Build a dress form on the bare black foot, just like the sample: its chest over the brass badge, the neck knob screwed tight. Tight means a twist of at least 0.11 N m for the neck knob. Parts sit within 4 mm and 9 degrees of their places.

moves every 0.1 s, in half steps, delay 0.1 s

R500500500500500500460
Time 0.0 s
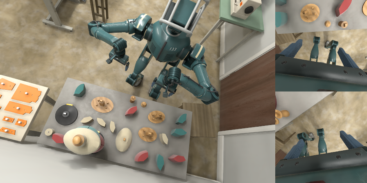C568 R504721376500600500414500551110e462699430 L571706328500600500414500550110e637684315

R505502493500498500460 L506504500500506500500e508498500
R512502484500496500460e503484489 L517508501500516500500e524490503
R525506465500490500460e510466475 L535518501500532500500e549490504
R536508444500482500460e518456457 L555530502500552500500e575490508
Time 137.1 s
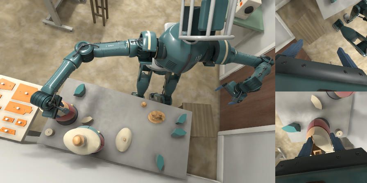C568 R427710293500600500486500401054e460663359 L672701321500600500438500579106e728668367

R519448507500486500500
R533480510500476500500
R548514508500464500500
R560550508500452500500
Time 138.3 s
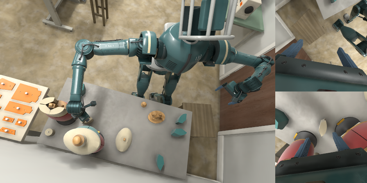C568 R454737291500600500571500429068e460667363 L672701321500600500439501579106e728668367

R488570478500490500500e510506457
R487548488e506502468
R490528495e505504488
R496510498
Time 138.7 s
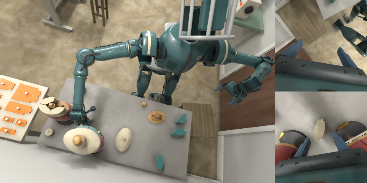C568 R453754286500600501578500438068e462669353 L672701320500600500439500579106e728668367

R499506501499500501500
hold
hold
R497508503
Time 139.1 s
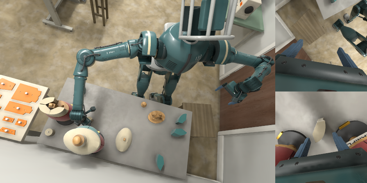C568 R452755286500600500578500438068e462669354 L672701321500600500438501579106e728668367

R496516504
R498522504
R500524503
R500518503
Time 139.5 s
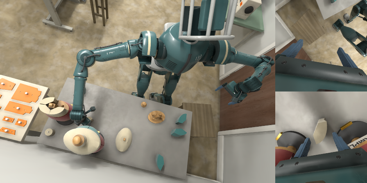C568 R452758287500600500578500438068e462670353 L672701321500600500438500579106e728668367

R499512501
hold
hold
hold
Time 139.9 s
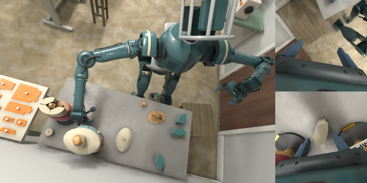C568 R452761287500600500578500438068e462670352 L672701321500600500439500579106e728668367

R500500500500500500460
R500500500500500500460
R500500500500500500462
hold
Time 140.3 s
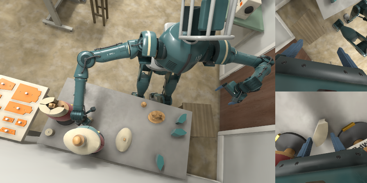C568 R452761287500600500578500438047e462670352 L672701321500600500438500579106e728668367

hold
hold
hold
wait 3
R501486501
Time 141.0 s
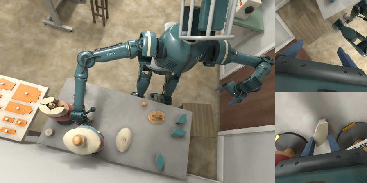C568 R452761287500600500578500438039e462670352 L672701321500600500438500579106e728668367

R505472503500498500500
R511458506500496500500
R515448514501492499500
R514432522501480499500
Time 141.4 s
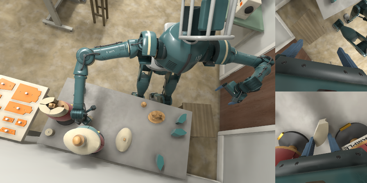C568 R453754288500600500580500439039e461669355 L672701321500600500438500579106e728668367

R510416529500464500500
R501410534500446500500
R492408536501430499500
R487416533501422499500
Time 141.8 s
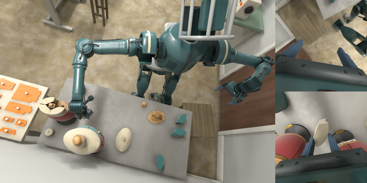C568 R454736294500600499595500468039e459667367 L672701321500600500438500579106e728668367

R483424532501420499500
R480430531501422501500
R474432531500422500500
R473434530501422499500e502506520
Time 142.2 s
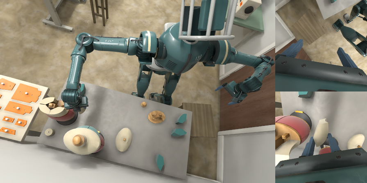C568 R449717302500600499594500533039e459667377 L672701321500600500438500579106e728668367

R473436527501422499500e502506511
R473438521501422501500e503502506
R472438520501422501500
R469446517500424500500
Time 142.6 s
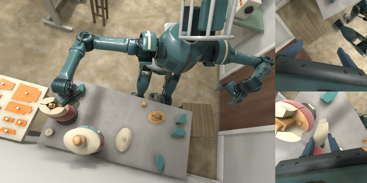C568 R443703307500600500560500580039e459667378 L672701321500600500438500579106e728668367

R465456512500428500500
R459476502501440501500
R457498490501456501500
R457518482500474500500
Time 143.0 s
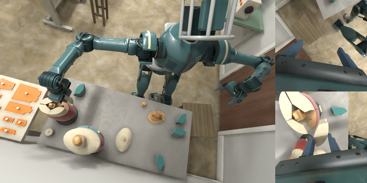C568 R435697307500600500520500598039e459666375 L672701321500600500439500579106e728668367

R462528478500486500500
R471526480
R481520485
hold
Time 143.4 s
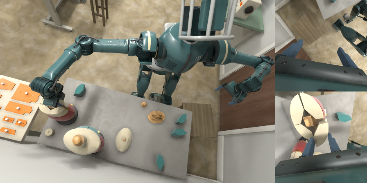C568 R428703303500600500513500599039e459665370 L672701320500600500438500579106e728668367

R497502500
hold
R500500500
hold
R499504499499500501500
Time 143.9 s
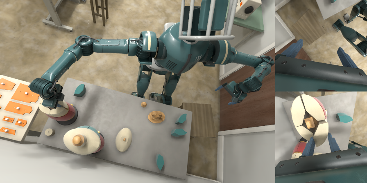C568 R428703303500600500513500599039e459665370 L672701321500600500438500579106e728668367

R497506497
R496508498
R497510500
R500512500
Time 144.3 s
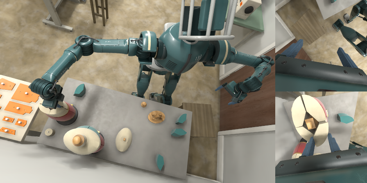C568 R427705303500600500513501599039e459665370 L672701321500600500438500579106e728668367

R500512500
R500510500
R500508500
hold
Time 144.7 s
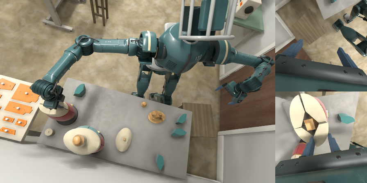C568 R427707303500600500513501599039e459666370 L672701321500600500439500579106e728668367

R500502500500500500516
hold
hold
hold
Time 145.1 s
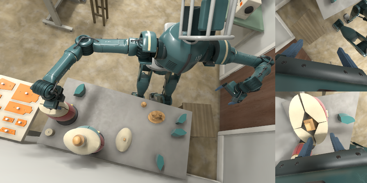C568 R427707303500600500513501599055e459666371 L672701321500600500439500579106e728668367

hold
hold
R501488499
R504476499
R511466501
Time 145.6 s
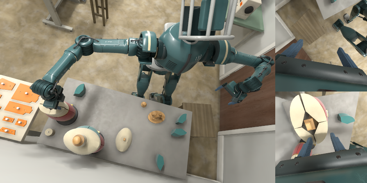C568 R428705303500600500513500599055e459665370 L672701321500600500438500579106e728668367

R523464498
R551472497500498500500
R578484495500496500500
R602500494500496500500
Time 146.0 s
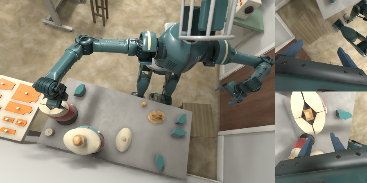C568 R436699302499600499512501599055e459665371 L672701321500600500438500579106e728668367

R614512495501496499500
R619518495501496499500
R621522494500496497500
R619526495500494497500
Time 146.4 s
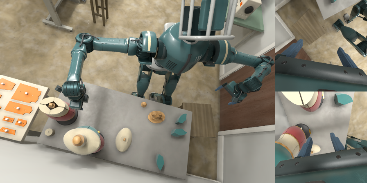C568 R463702301499600499509501600055e459666374 L672701321500600500438500579106e728668367

R618530497
R619530495501496499500
R621528494500494497500
R621526494500494497500
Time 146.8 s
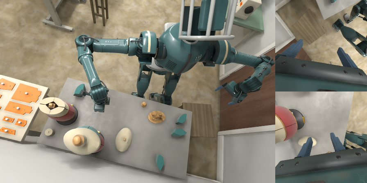C568 R486708301499600500506500600055e459665371 L672701321500600500438501579106e728668367

R622528496500494497500
R619528495e514482429 Le501500499
R618526497500496500500e519476422
R616524495500494500500e529480410 Le501498501
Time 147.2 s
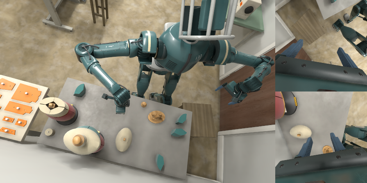C568 R515714300499600500501500600055e462662353 L672701321500600500438500579106e728668367

R616526495501494499500e537490403
R615528497500496497500e547492402
R615528497499496499500e557496401
R618530497499494499500e572502398
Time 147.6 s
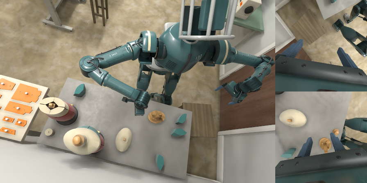C568 R537719299499600500498500600055e469661337 L672701321500600500439501579106e728667367

R621532497e585504400
R619534495501496499500e592506407
R617536492501494499500
R607542493499494499500
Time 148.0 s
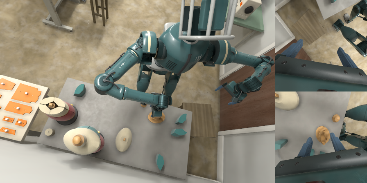C568 R566727299499600501494499600055e493662311 L672701321500600500438501579106e728668367

R594550494499496499500
R565558495
R538560498
R516546499
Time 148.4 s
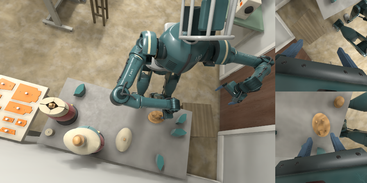C568 R581739298500600500492500600055e508669303 L672701320500600500439501579106e728668367

R503530500499498499500
R497516500
hold
hold
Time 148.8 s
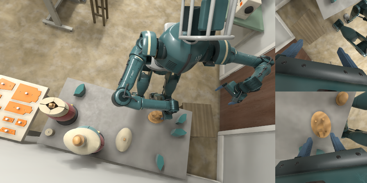C568 R581743298500600500491500600055e508672303 L672701321500600500439501579106e728668367

hold
R500514500
R500530500
R500544500
R499552501
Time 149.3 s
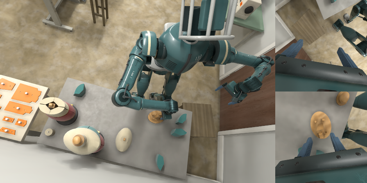C568 R581747298500600500491500600055e509673303 L672701321500600500438500579106e728668367

R499554501
R499550501
R500536500
R500522500
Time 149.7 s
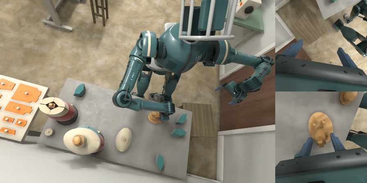C568 R581759299500600500491500600055e510681303 L672701321500600500438500579106e728668367

R500510500
hold
hold
R500500500500500500460
R500500500500500500460
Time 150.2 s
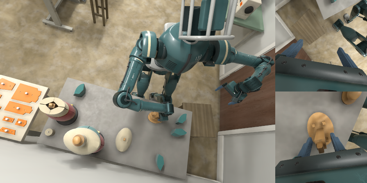C568 R581761299500600500491500600055e510681304 L672701321500600500438500579106e728668367

R500500500500500500460
R500500500500500500466
hold
hold
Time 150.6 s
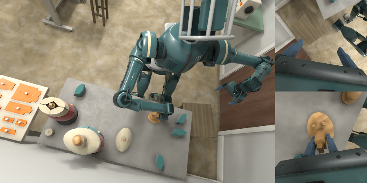C568 R581761298500600500491500600026e510681304 L672701321500600500438500579106e728668367

hold
hold
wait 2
R499486499e500484497
R497472500
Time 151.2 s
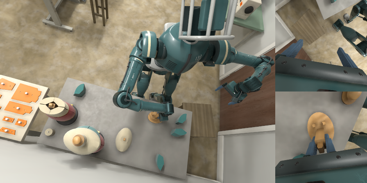C568 R581761299500600500491500600023e510681304 L672701321500600500438500579106e728668367

R490458501
R477448502500502500500
R452438500
R428434500501502501500
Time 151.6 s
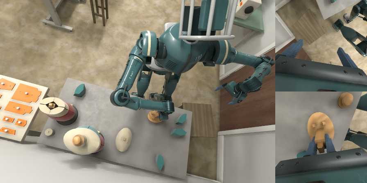C568 R575749299500600500492500600023e503674305 L672701320500600500439500579106e728668367

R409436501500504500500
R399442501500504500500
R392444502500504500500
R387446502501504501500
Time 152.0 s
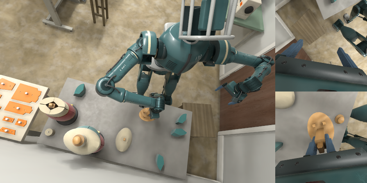C568 R557737298501600499494501600023e488667314 L672701320500600500439500579106e728668367

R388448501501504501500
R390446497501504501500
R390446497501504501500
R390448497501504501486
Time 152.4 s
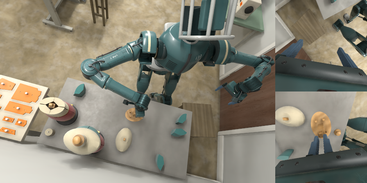C568 R533725298501600500498500600011e470663334 L672701321500600500438500579106e728668367

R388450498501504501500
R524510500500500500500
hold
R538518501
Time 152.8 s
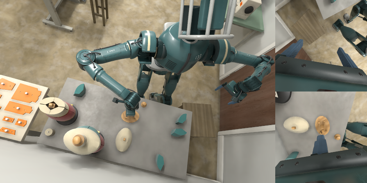C568 R526722299501600500498500600000e464663346 L672701321501600499438501579106e728668367

hold
hold
R506514500500500500540
R508528500500500500540
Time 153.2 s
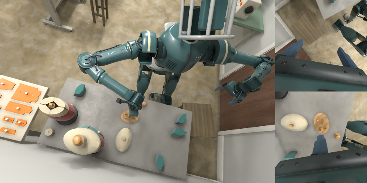C568 R527723298501600500499500600000e466663342 L672701321500600500439500579106e728668367

R508552503500500500540
R507570502500500500540e507516483
R507572502499500501534e508514485
R505560503
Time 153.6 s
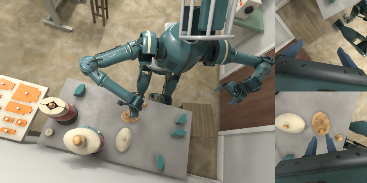C568 R529737299500600500499500600036e467666339 L672701320500600500438500579106e728667367

R503544503500500500500
R501528501
R500512500
hold
